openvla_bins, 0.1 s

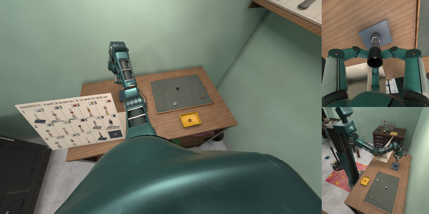R -252 -176 704, -2 52 85, 79 54 -31, 28, tips 0 -24 136, 19 11 136, -18 11 136. Base. Camera 1493, 0 -52 -86

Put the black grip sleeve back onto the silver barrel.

128 129 130 128 128 128 23 128 128 128 128 128 128 127 128 128 128 128 128
